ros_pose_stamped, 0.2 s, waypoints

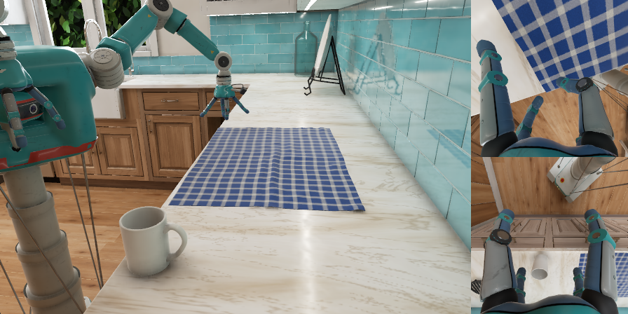R 418 1 233, 0 0 -100, 0 100 0, 126, tips 0 -73 123, 72 0 123, 0 72 123, -72 0 123. L 9 725 59, 0 0 -100, 93 -37 0, 34, tips 0 23 123, 92 0 112, 0 -24 123, -94 0 110. Camera 1141 -23 401, -77 53 -36, 58 81 -3
right_pose: {position: {x: 0.4181, y: 0.0008, z: 0.2331}, orientation: {x: 0.000, y: -1.000, z: 0.000, w: 0.001}}
right_gripper: {position: 0.1261}
right_thumb: {thumb_x: 0.0000, thumb_y: -0.0725, thumb_z: 0.1232}
right_index: {index_x: 0.0724, index_y: 0.0000, index_z: 0.1233}
right_middle: {middle_x: 0.0000, middle_y: 0.0724, middle_z: 0.1233}
right_ring: {ring_x: -0.0724, ring_y: 0.0000, ring_z: 0.1233}
left_pose: {position: {x: 0.0089, y: 0.7249, z: 0.0593}, orientation: {x: 0.829, y: 0.559, z: 0.000, w: 0.001}}
left_gripper: {position: 0.0336}
left_thumb: {thumb_x: 0.0000, thumb_y: 0.0234, thumb_z: 0.1233}
left_index: {index_x: 0.0921, index_y: 0.0000, index_z: 0.1122}
left_middle: {middle_x: 0.0000, middle_y: -0.0236, middle_z: 0.1232}
left_ring: {ring_x: -0.0944, ring_y: 0.0000, ring_z: 0.1102}

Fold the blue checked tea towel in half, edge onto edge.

right_pose: {position: {x: 0.4183, y: 0.0008, z: 0.2328}, orientation: {x: 0.000, y: -1.000, z: 0.000, w: 0.001}}
left_pose: {position: {x: 0.0095, y: 0.7250, z: 0.0592}, orientation: {x: 0.692, y: 0.722, z: 0.000, w: 0.001}}
left_gripper: {position: 0.0341}
left_thumb: {thumb_x: 0.0000, thumb_y: 0.0236, thumb_z: 0.1233}
left_index: {index_x: 0.0965, index_y: 0.0000, index_z: 0.1080}
left_middle: {middle_x: 0.0000, middle_y: -0.0239, middle_z: 0.1233}
left_ring: {ring_x: -0.0970, ring_y: 0.0000, ring_z: 0.1077}
